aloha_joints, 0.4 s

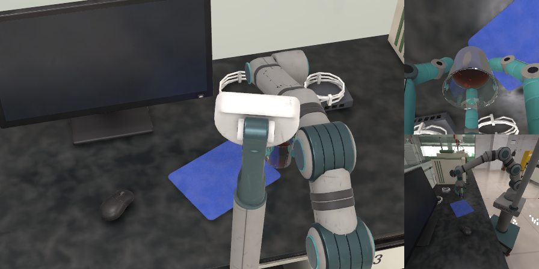R joints -44 29 7 79 0 65 -46, 515 386 942, -1 0 -100, 0 100 0, 63, tips 0 -43 178, 36 21 179, -33 19 178. Camera -666 -102 2312, 58 37 -73, 53 -85 0
[-0.768, 0.504, 0.127, 1.373, 0.007, 1.139, -0.806, 0.34, 0.000, -0.043, 0.178, 0.036, 0.021, 0.179, -0.033, 0.019, 0.178]

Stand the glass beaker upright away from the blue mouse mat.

[-0.629, 0.558, 0.116, 1.303, 0.000, 1.165, -0.942, 0.26, 0.000, -0.019, 0.169, 0.006, 0.002, 0.162, -0.004, 0.003, 0.162]
